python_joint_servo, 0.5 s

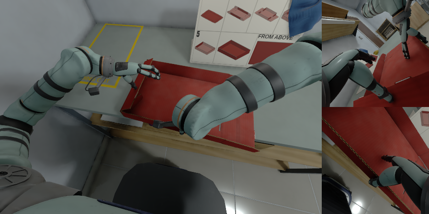R joints 115 35 -98 132 98 -88 155, 329 -8 806, -37 2 -93, 93 -7 -37, 74, tips 11 36 104, 21 117 86, 4 128 86. L joints 32 61 -12 122 120 -59 -21, 455 142 893, 14 -49 -86, -23 83 -51, 81, tips 11 14 102, 18 -90 104, 3 -89 106. Torso joints 147. Base. Head 12 48. Camera 196 19 1237, 44 14 -89, 20 -98 -5
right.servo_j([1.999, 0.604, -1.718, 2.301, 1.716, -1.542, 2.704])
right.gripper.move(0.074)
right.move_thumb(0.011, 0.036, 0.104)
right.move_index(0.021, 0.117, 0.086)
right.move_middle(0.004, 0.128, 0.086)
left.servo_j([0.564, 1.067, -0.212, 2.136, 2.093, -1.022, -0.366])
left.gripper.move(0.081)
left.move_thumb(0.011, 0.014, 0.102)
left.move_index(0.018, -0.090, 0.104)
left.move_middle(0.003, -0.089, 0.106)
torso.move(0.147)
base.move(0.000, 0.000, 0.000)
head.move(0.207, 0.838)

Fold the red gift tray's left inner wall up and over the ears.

right.servo_j([2.004, 0.603, -1.719, 2.301, 1.719, -1.541, 2.703])
right.gripper.move(0.057)
right.move_middle(0.004, 0.112, 0.099)
left.servo_j([0.563, 1.072, -0.205, 2.138, 2.102, -1.023, -0.367])
left.gripper.move(0.068)
left.move_thumb(0.017, 0.000, 0.106)
left.move_index(0.018, -0.090, 0.103)
head.move(0.204, 0.838)
